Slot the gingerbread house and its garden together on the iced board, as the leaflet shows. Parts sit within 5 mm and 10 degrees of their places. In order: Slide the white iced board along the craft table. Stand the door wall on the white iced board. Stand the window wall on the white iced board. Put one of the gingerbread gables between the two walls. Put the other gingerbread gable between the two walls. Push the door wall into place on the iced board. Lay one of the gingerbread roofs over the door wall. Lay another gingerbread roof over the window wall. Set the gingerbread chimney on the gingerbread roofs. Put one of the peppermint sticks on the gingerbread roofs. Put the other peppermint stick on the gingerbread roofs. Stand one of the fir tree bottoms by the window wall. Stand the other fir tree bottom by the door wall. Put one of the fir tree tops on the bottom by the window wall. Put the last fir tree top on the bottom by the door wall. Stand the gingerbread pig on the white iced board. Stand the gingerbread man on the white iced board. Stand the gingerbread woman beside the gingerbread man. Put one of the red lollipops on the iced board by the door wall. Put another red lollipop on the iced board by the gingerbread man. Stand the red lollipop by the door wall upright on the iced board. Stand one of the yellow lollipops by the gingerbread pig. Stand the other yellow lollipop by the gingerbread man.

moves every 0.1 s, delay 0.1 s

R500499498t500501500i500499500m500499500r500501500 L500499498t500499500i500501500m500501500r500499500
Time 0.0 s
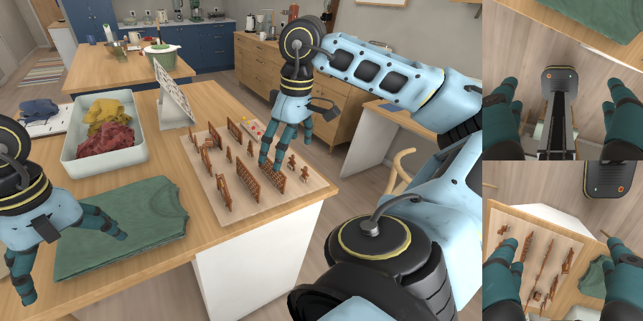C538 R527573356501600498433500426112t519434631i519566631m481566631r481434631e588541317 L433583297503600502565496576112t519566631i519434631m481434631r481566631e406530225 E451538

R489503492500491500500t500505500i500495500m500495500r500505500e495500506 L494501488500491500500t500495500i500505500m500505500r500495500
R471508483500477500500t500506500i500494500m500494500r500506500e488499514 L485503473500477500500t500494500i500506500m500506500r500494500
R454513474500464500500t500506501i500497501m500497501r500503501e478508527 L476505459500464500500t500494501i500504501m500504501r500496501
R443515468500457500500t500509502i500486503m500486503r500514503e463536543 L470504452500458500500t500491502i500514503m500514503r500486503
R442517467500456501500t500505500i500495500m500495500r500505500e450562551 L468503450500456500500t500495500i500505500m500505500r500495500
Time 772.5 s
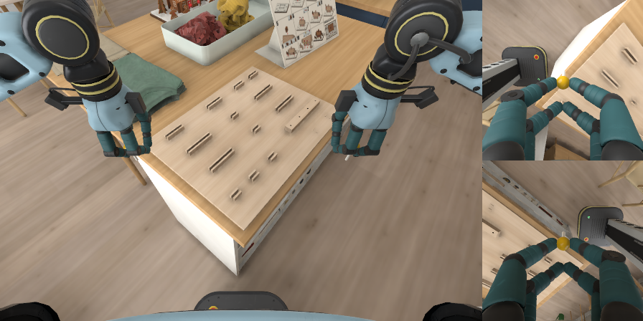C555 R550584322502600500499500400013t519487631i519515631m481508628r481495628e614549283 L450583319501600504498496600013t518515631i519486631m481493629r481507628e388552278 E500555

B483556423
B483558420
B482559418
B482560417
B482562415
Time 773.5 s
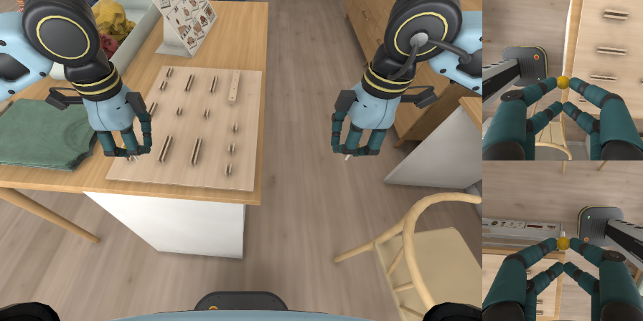C555 R550585322502600500499500400013t519487631i519515631m481508628r481495628e614549284 L450583319501600504498496600013t518515631i519486631m481493629r481507628e388552278 E500555

B482561416
B482560417
Rt500505498i500488495 B482559419
B483557422
B483554425
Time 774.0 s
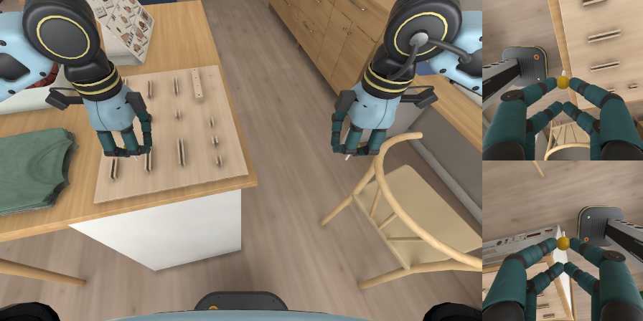C555 R550585322502600500499500400013t519486631i519515631m481508628r481495628e614549284 L450583319501600504498496600013t518515631i519486631m481493629r481507628e388552278 E500555

B484552428
B485549431
B486546436
B486543441
B487539445
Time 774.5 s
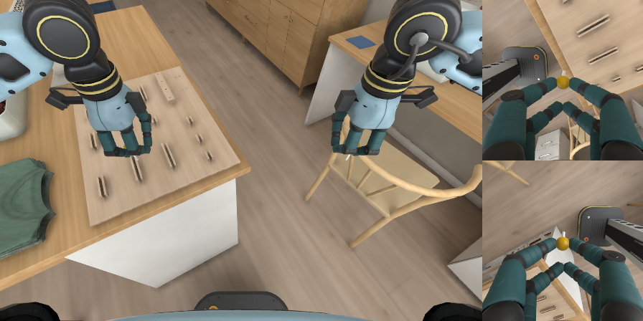C555 R550585322502600500499500400013t519486631i519514630m481508628r481495628e614549282 L450583319501600504498496600013t518515631i519486631m481493629r481507628e388552279 E500555

B488535450
B489532456
B490528461
B492524467
B494519473
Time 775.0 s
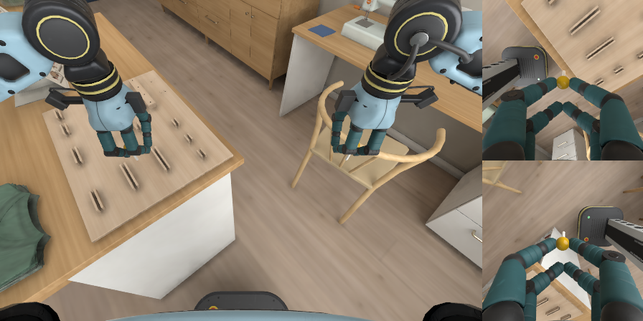C555 R551584322502600500499500400012t519486631i519514630m481508628r481495628e614549281 L450583319501600504498496600013t518515631i519486631m481493629r481507628e388552279 E500555

B495515479
B496510485
B497506492
hold
B498503499
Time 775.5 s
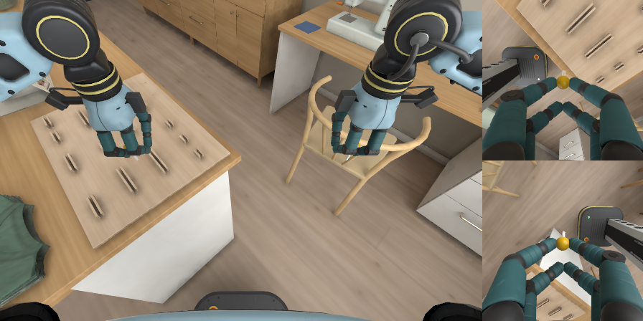C555 R550584322502600500499500400012t519486631i519514630m481508628r481495628e613549279 L450583319501600504498496600013t518515631i519486631m481493629r481507628e387552280 E500555

B495507499
B491512498
B487516497
B483520496
B480524496
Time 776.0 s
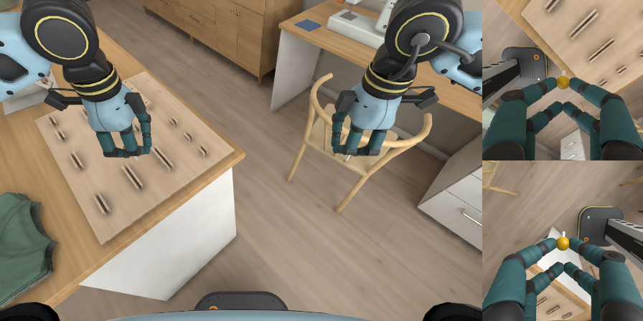C555 R550585321502600500499500400012t519486631i519514630m481508628r481495628e614549279 L450583318501600504498496600013t518515631i519486631m481493629r481507628e387551280 E500555

B478528495
B475532494
B472536493
Rt500507498i500490496 B469539493
B466542492
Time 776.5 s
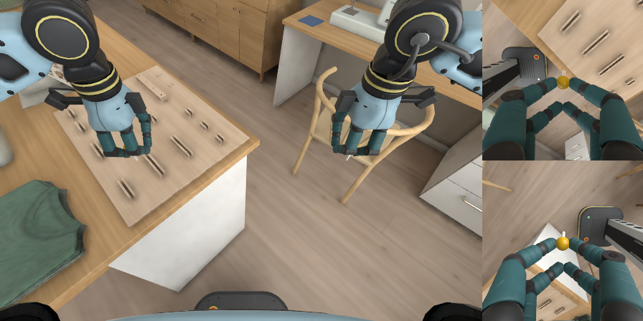C555 R550585321502600500499500400012t519486631i519514630m481508628r481495628e614549280 L450583318501600504498496600013t518515631i519486631m481493629r481507628e388551280 E500555

B464545492
B462548491
B460551491
B459553490
B457555490
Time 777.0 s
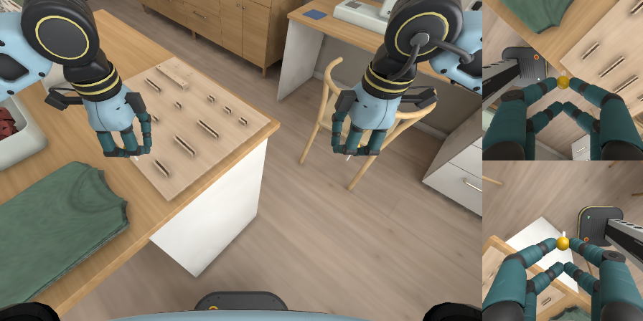C555 R550585322502600500499500400012t519486631i519514630m481508628r481495628e615549281 L450583319501600504498496600013t518515631i519486631m481493629r481507628e389552281 E500555

B456556489
B455557489
B454559489
B453560489
B453560489
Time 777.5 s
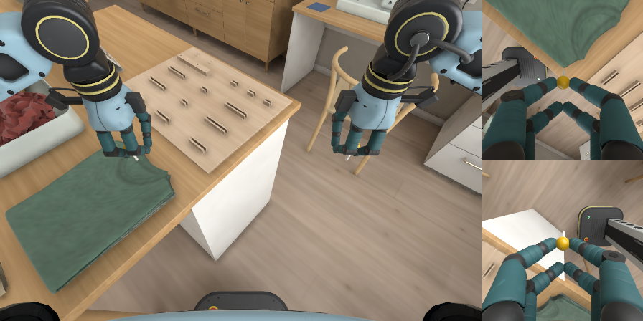C555 R550585322502600500499500400012t519486631i519514630m481508628r481495628e616549282 L450583319501600504498496600013t518515631i519486631m481493629r481507628e390552282 E500555

B453559489
B453559489
B454559490
B455558490
B455556490
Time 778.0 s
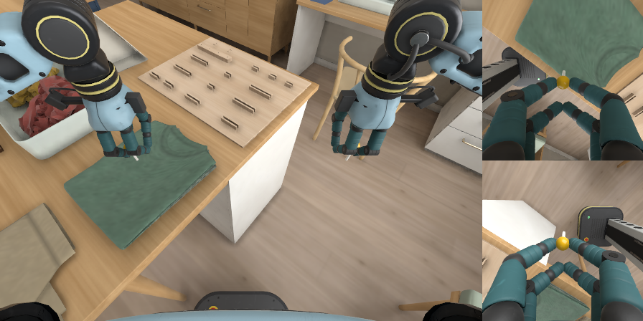C555 R550585322502600500499500400012t519486631i519514630m481508628r481495628e616549282 L450583319501600504498496600013t518515631i519486631m481493629r481507628e390552282 E500555

B456555490
B458553490
B460551490
B462548491
B464546492
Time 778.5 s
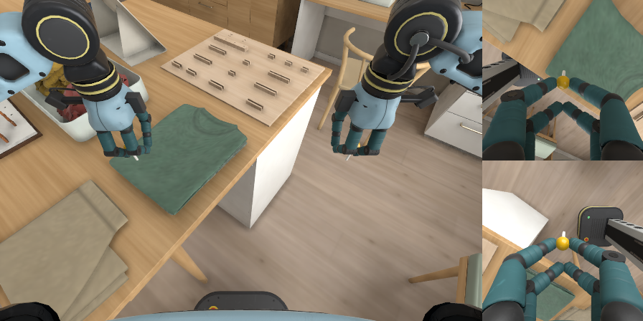C555 R550584322502600500499500400012t519486631i519514630m481508628r481495628e616549282 L450583319501600504498496600013t518515631i519486631m481493629r481507628e390552282 E500555

B467543492
B469539492
B471536493
B474533494
B477529495
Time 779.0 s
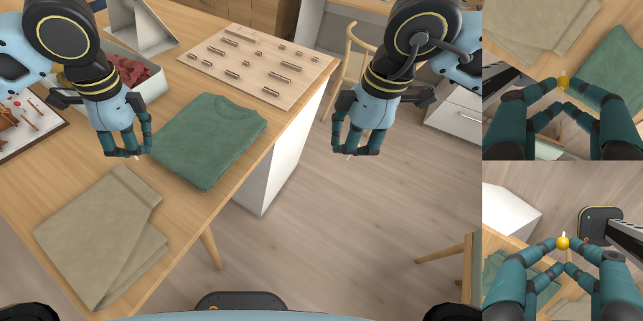C555 R550584322502600500499500400012t519486631i519514630m481508628r481495628e615549281 L450583319501600504498496600013t518515631i519486631m481493629r481507628e389552281 E500555

B480524496
B484520496
B487517497
B490513498
B493508498
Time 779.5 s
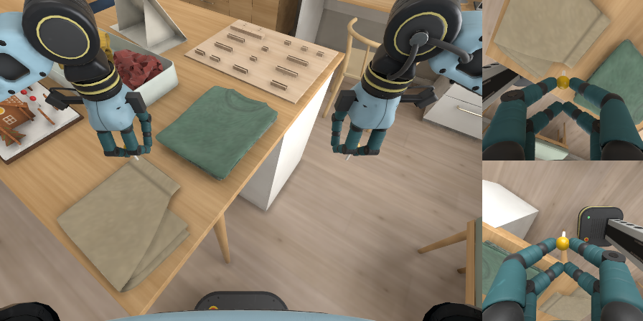C555 R550585322502600500499500400012t519486631i519514630m481508628r481495628e614549280 L450583319501600504498496600013t518515631i519486631m481493629r481507628e388552281 E500555

hold
B500502499
B501505499
B501509498
B501513496
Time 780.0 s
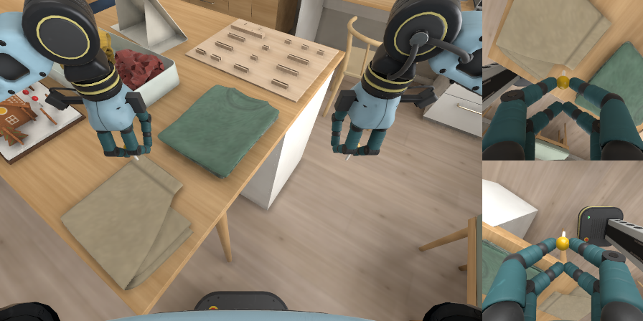C555 R550585322502600500499500400012t519486631i519514630m481508628r481495628e612549279 L449583319500600504498496600013t518515631i519486631m481493629r481507628e386552279 E500555

B502517495
B502521493
B503525492
B503529491
B503533490
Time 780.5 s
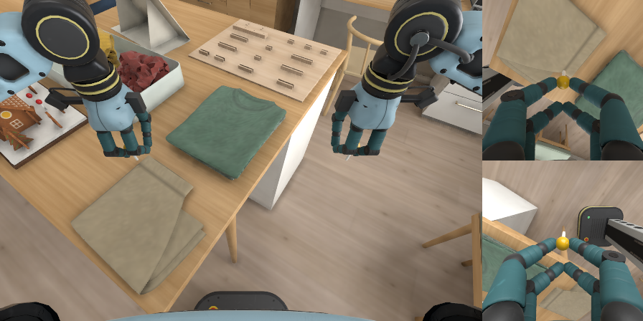C555 R550585322502600500499500400012t519486631i519514630m481508628r481495628e614549279 L450583319501600504498496600013t518515631i519486631m481493629r481507628e388552279 E500555

B504537489
B504540488
B505543486
B505547485
B506550485
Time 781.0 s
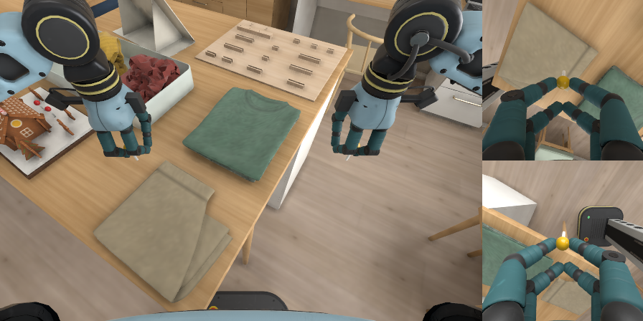C555 R550585322502600500499500400012t519486631i519514630m481508628r481495628e615549279 L450583319501600504498496600013t518515631i519486631m481493629r481507628e389552279 E500555

B506553484
B506556483
Ri500491497 B506558482
B507560481
B507563480
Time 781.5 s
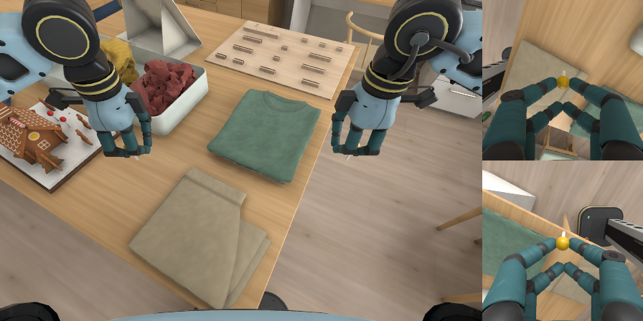C555 R550584322502600500499500400012t519486631i519515630m481508628r481495628e616549279 L450583319501600504498496600013t518515631i519486631m481493629r481507628e390552279 E500555

B507565480
B508567480
B508569479
B508570478
B508571478
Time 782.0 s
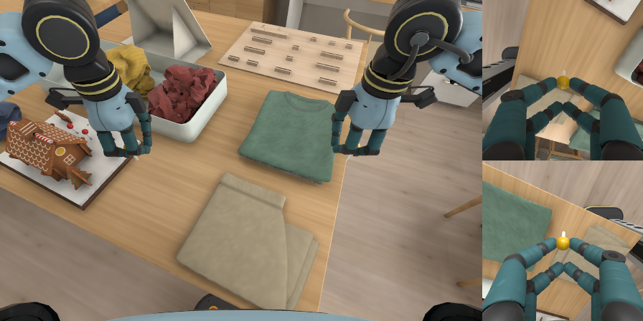C555 R550585322502600500499500400013t519486631i519515631m481508628r481495628e616549280 L450583319501600504498496600013t518515631i519486631m481493629r481507628e390552279 E500555

B508572478
B508573478
B509573477
B509573477
B509573477
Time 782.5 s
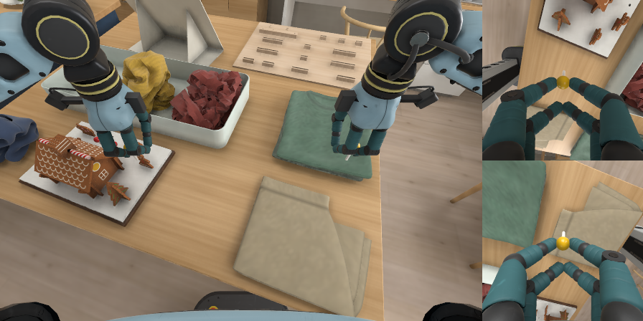C555 R550584322502600500499500400013t519486631i519515631m481508628r481495628e616549280 L450583319501600504498496600013t518515631i519486631m481493629r481507628e390552279 E500555

B508573478
B508573478
B508572478
B509571478
B508570478
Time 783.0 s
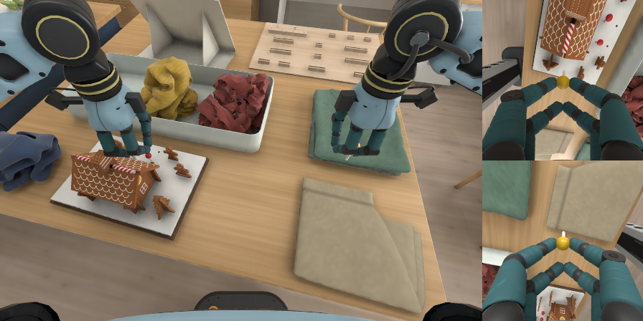C555 R550584322502600500499500400013t519486631i519515631m481508628r481495628e616549280 L450583319501600504498496600013t518515631i519486631m481493629r481507628e391552279 E500555

B508569478
B508567479
B508565480
B507563481
B506561481
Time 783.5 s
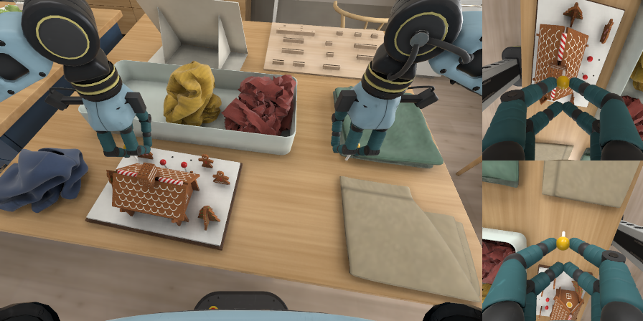C555 R550584322502600500499500400013t519486631i519515631m481508628r481495628e616549279 L450583319501600504498496600013t518515631i519486631m481493629r481507628e390552279 E500555

B506559482
B506556483
B506553484
B506550484
B505548485
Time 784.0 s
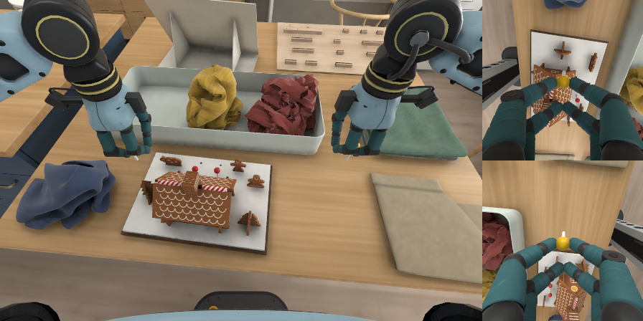C555 R551584322502600500499500400013t519486631i519515631m481508628r481495628e616549279 L450583319501600504498496600013t518515631i519486631m481493629r481507628e390552279 E500555

B505544486
B504540488
B504537489
B504534490
B503530490
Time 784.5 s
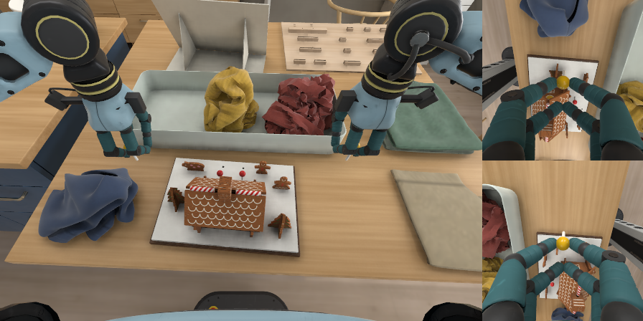C555 R550584322502600500499500400013t519486631i519515631m481508628r481495628e615549279 L450583319501600504498496600013t518515631i519486631m481493629r481507628e389552279 E500555

B502526492
B502522493
B502517495
B502513496
B501510497
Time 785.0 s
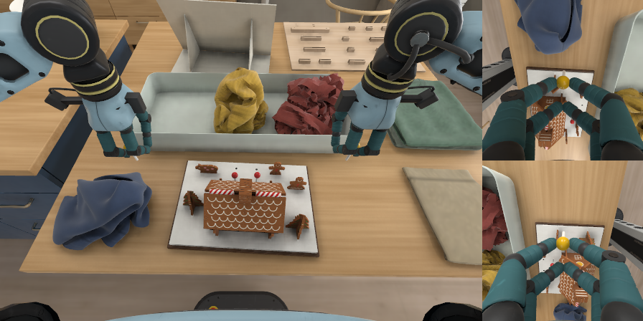C555 R551584322502600500499500400013t519486631i519515631m481508628r481495628e614549279 L450583319501600504498496600013t518515631i519486631m481493629r481507628e388552280 E500555

B501506498
hold
hold
hold
L515510506500486500500
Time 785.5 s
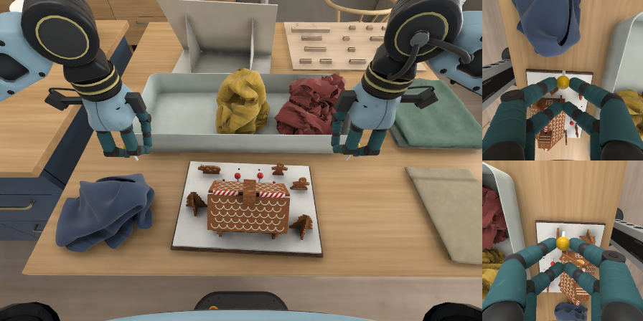C555 R550584322502600500499500400013t519486631i519515631m481508628r481495628e613549279 L450583319501600504498496600013t518515631i519486631m481493629r481507628e387552280 E500555

L529521514499471499500
L542529521499460499500
L547532524499456499500
L549533524500456499500
L549533523500455499500
